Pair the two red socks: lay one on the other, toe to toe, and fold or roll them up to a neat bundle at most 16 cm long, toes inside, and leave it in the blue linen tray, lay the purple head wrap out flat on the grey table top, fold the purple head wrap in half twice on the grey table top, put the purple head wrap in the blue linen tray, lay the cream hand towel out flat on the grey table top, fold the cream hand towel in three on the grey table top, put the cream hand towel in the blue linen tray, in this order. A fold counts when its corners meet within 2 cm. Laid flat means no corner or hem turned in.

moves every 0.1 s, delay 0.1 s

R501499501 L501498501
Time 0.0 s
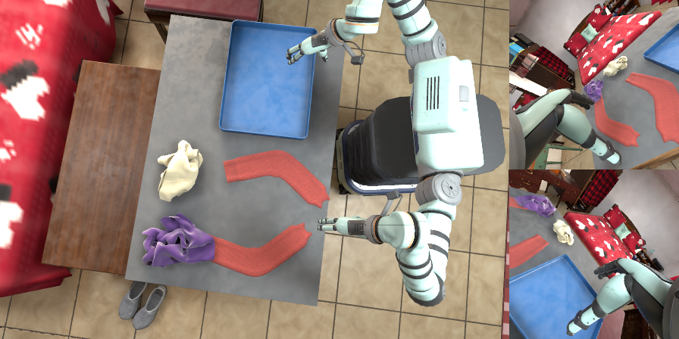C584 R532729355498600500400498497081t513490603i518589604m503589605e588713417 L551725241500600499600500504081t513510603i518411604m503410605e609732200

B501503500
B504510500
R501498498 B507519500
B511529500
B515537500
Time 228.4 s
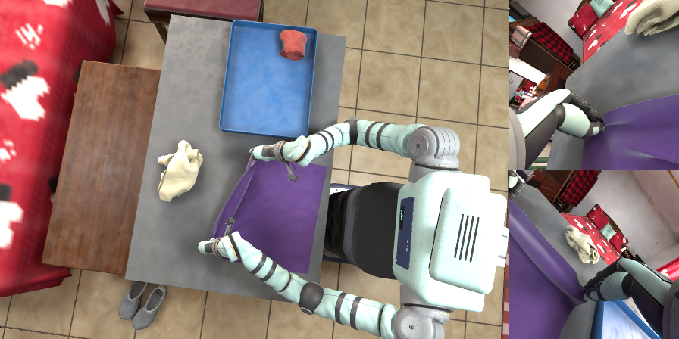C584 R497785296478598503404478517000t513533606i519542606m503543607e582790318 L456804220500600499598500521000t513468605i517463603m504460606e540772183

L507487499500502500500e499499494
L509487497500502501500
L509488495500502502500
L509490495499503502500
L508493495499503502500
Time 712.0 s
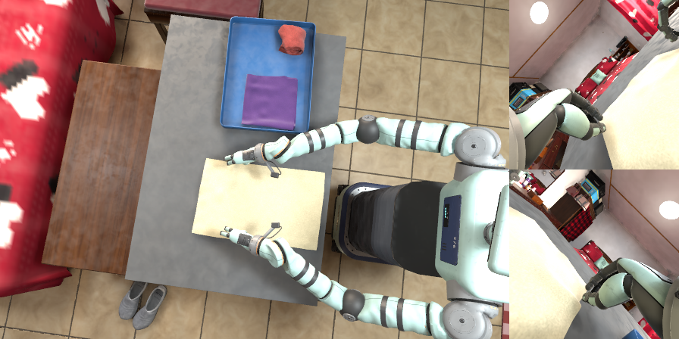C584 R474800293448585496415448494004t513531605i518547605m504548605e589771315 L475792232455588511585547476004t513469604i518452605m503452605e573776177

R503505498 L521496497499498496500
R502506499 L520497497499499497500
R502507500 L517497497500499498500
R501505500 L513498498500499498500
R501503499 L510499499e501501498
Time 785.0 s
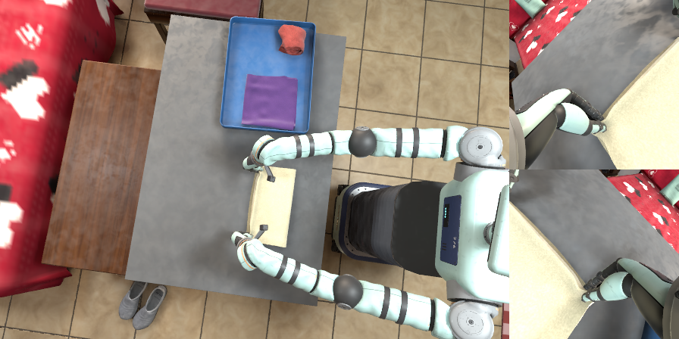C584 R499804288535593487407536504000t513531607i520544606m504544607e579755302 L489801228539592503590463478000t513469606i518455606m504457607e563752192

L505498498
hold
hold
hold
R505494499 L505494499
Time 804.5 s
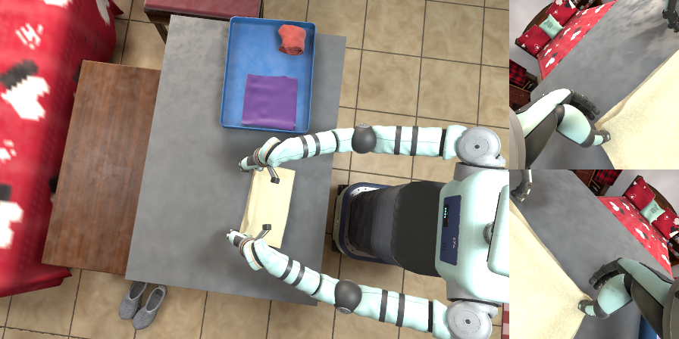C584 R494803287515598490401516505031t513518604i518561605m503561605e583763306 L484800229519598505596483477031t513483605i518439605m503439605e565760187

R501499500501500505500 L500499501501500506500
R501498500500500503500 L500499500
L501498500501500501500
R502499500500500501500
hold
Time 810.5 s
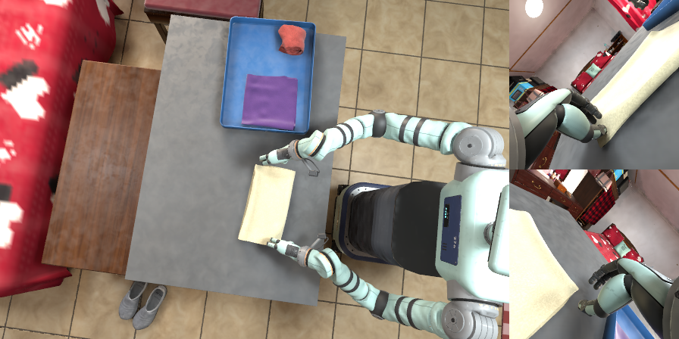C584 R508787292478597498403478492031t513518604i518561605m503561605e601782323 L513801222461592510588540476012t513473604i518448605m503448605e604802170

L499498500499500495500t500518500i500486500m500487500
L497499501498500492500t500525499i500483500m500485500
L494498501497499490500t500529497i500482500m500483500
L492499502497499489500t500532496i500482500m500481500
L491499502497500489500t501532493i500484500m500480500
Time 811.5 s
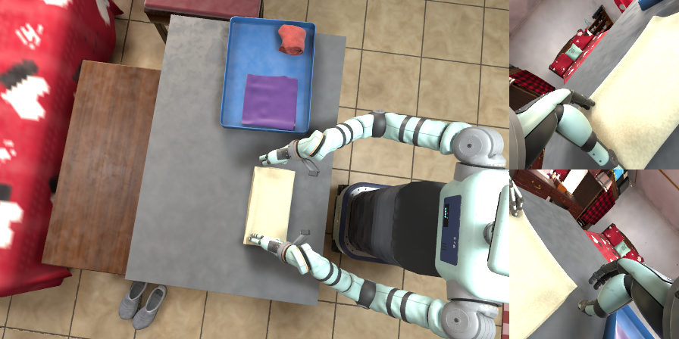C584 R508787292478597498403478492031t513518604i518561605m503561605e600782323 L504802224490599502596511475081t514527595i518414605m503411605e589793182

Lt499485507
hold
L501499500t500494503m500500501
Lt500496502
Lt500496502
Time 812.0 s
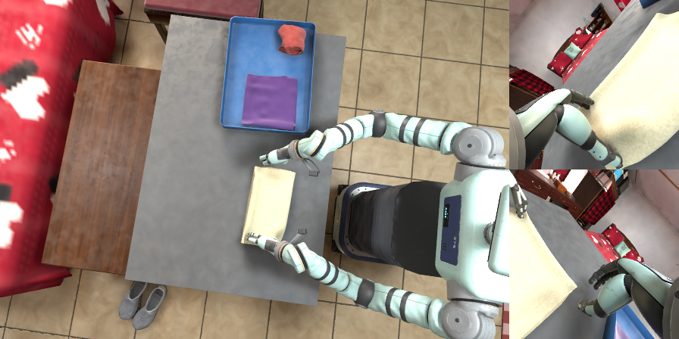C584 R508787292478597498403478492031t513518604i518561605m503561605e601782323 L503802225490600502596510475081t513512602i518411604m503410605e588792182

hold
L501499499500500501500t500497501
L501498499501500503500
L502498499501500504500
L504498499501500505500
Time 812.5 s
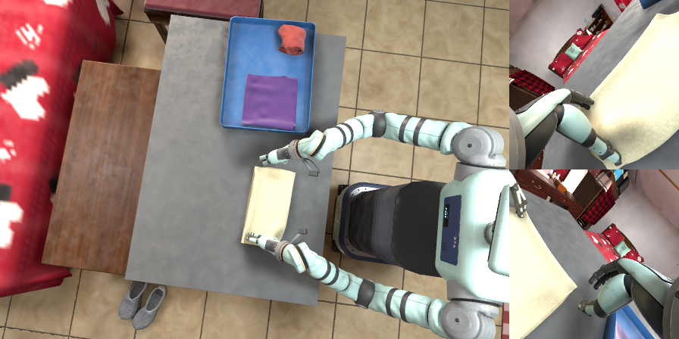C584 R508787292478597498403478492031t513518604i518561605m503561605e601782323 L503802225489599502596512475081t513510604i518411604m503410606e588792182

L507499498501500505500t500499500
L510499498501500504500
L510499498501500503500t500501499
L508500498t500503499
L505500498t500504499
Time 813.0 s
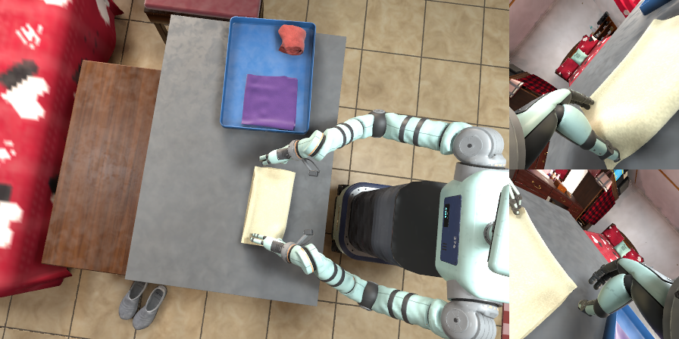C584 R508787292478597498403478492031t513518604i518561605m503561605e601782323 L506801224481598504595519475081t513507604i518411604m503410606e593796179

Lt500504499
L502500500t500504499
hold
Lt501503499
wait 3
Lt501501499
Lt501500500
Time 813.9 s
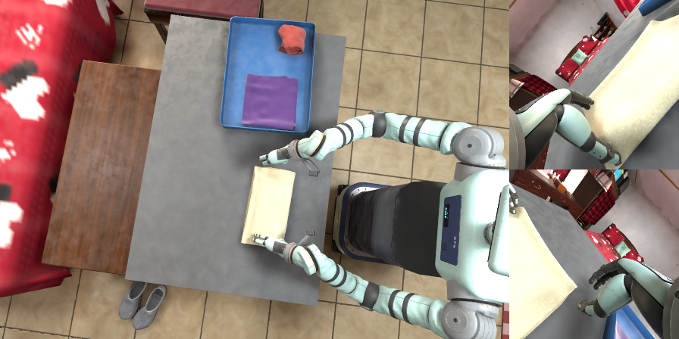C584 R508787292478597498403478492031t513518604i518561605m503561605e601782323 L507801224481598504595519475081t513510603i518411604m503410606e594796179

hold
Lt502499500
hold
Lt502498500
hold
Lt502496501
Lt501496501
Lt501495501
Lt501496501
Lt500498500
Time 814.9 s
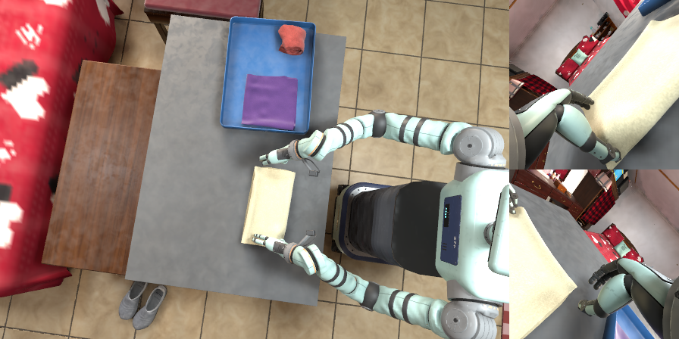C584 R508787292478597498403478492031t513518604i518561605m503561605e601782323 L508802224481598504595519475081t514506603i518411604m503410606e594796179

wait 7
Lt499499500
hold
hold
L500497499501499501500e498498497
L499495498501497501500e496497494
L496492499501497502500e491494491
L491490500501498503500t500503501e487491490
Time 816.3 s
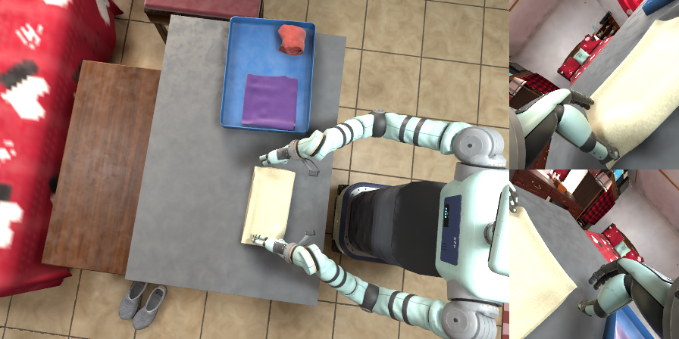C584 R508787292478597498403478492031t513518604i518561605m503561605e601781323 L507801224480598504595520478081t513506603i518411604m503410606e593796178

L487493501500499502500t500504501
L485496501
L484497502t500502500
L483498502
L483498502
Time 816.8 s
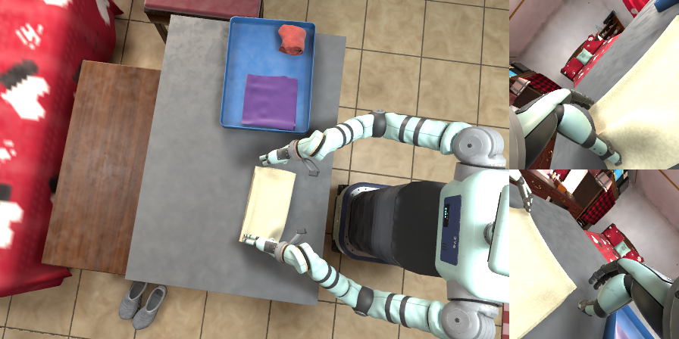C584 R508787292478597498403478492031t513518604i518561605m503561605e601782323 L498798224478597504595522480081t513510603i518411604m503410606e587791176

L483498502
L483498502
L484498502
L484498502
L484498502
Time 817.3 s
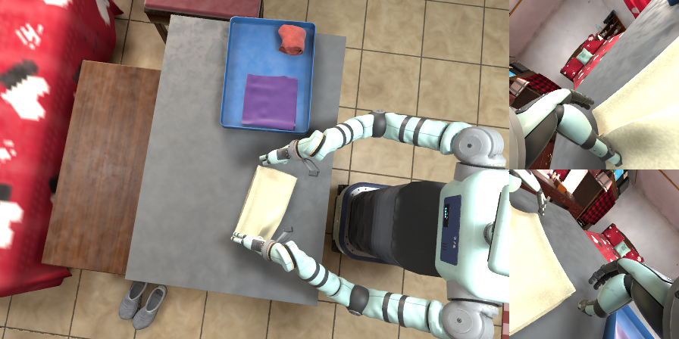C584 R508787292478597498403478492031t513518604i518561605m503561605e601782323 L488798226478598504595522479081t513511603i518411604m503410606e580785179

L484498502
L486497502
L490497502
L494498501
hold
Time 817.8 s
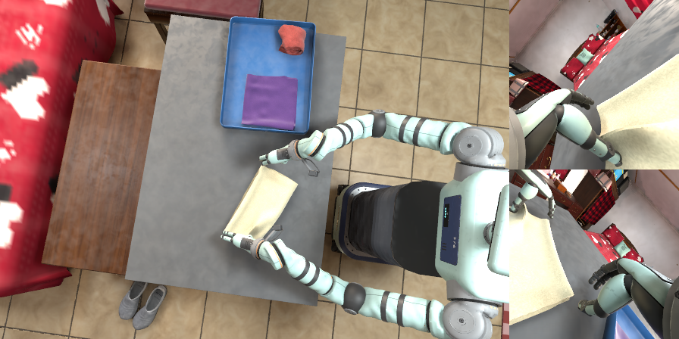C584 R508787292478597498403478492031t513518604i518561605m503561605e601782323 L480798227478597504595522480081t513511603i518411604m503410606e575778182

hold
L501499499
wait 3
L502500499
L502501499
L502502499501499501500
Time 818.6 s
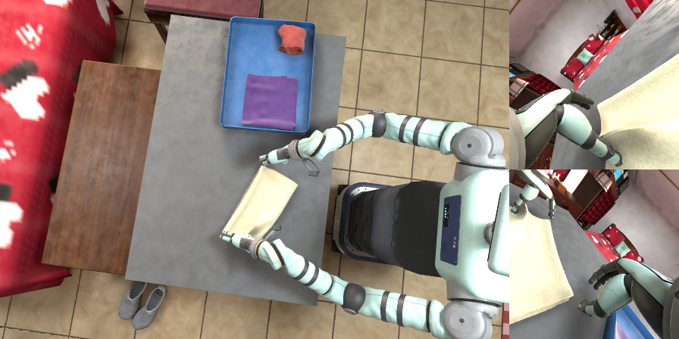C584 R508787292478597498403478492031t513518604i518561605m503561605e601782323 L480799227478597504595523480081t513511603i518411604m503410606e574778182

L502502499
L502500499500500500500
hold
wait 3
L502499500t499500500
L505499499
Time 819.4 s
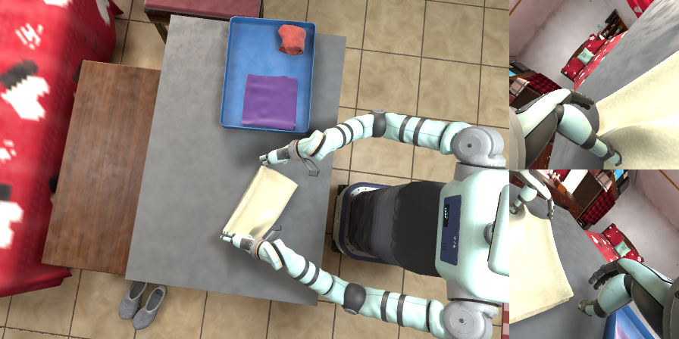C584 R508787292478597498403478492031t513518604i518561605m503561605e601782323 L480800227477597504595523480081t513511603i518411604m503410606e575778181

L508499497
L510499496
L512499496500500501500
L514499496
L514499496
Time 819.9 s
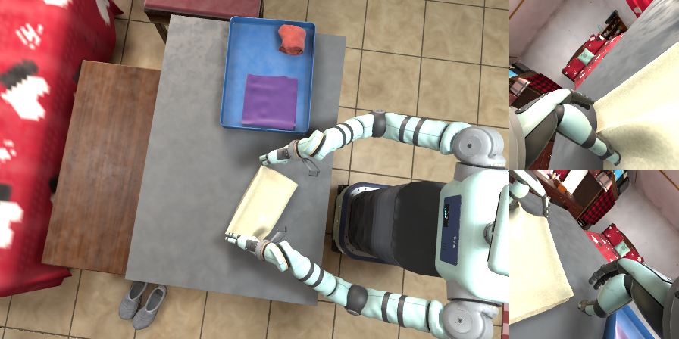C584 R508787292478597498403478492031t513518604i518561605m503561605e601782323 L485800225477597504595524480081t512510603i518411604m503410606e578782179

L513499496t500501499
L513499497t500502499
L514500497500500501500
L514499497
L513499498t501502499
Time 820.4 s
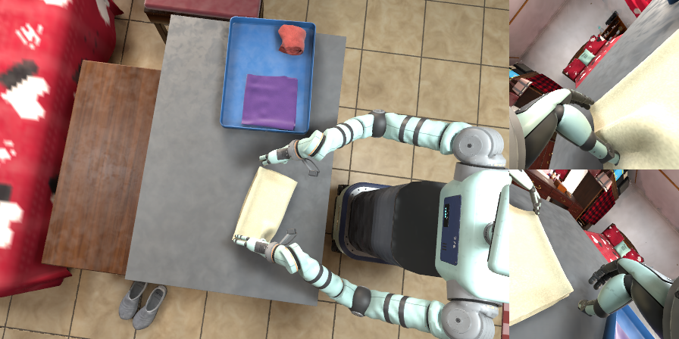C584 R508787292478597498403478492031t513518604i518561605m503561605e601782323 L492800224476597504595525480081t512510603i518411604m503410606e583788177

L513500498
L513499498
L514499498500500501500t501501500
L514499498t501500500
L513499498t501499500
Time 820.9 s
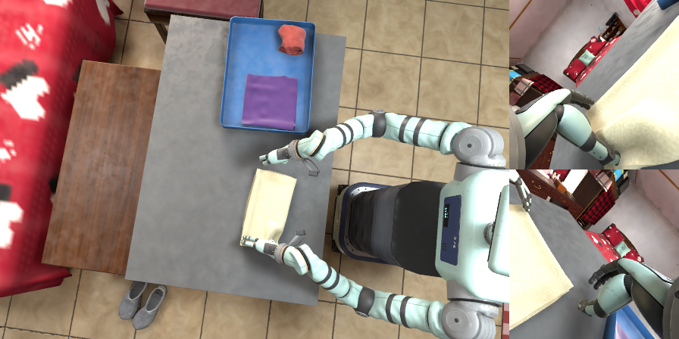C584 R508787292478597498403478492031t513518604i518561605m503561605e601782323 L499800223475597504595526480081t513510603i518411604m503410606e588792175

L512499498t500499500
L511499499t500499500
L509499499t500498501
L506500499500500501500
hold
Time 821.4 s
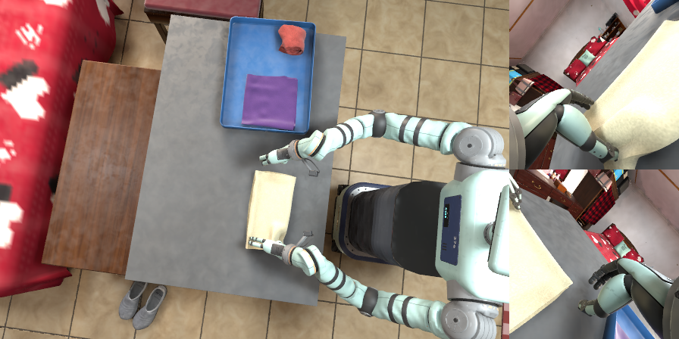C584 R508787292478597498403478492031t513518604i518561605m503561605e601782323 L504800222475597504595526480081t513506604i518411604m503410606e592795175

L501499500
Lt500501499
Lt500502499
hold
Lt501501499
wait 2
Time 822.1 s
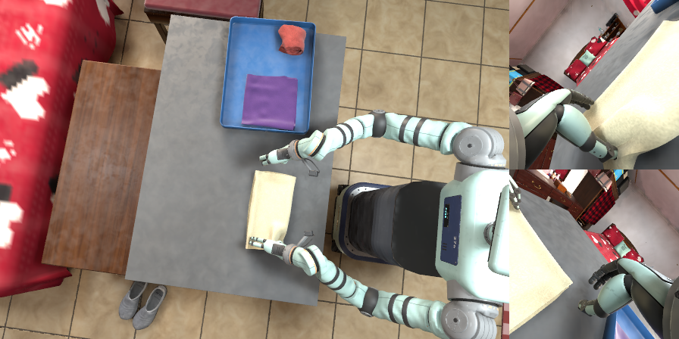C584 R508787292478597498403478492031t513518604i518561605m503561605e601782323 L505800222474597504595526480081t513505603i518411604m503410606e593795175

Lt501501500
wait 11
Lt502501500
hold
hold
hold
hold
hold
Lt501501500
hold
hold
L501498500t501499501i500503501
L502491500t500489502i500509501m500506499
L502483499t499484501i500514501m500512499
L501476497500501500500t499487500i500512500
L501473494500503501500t499491499i500511499m500512500
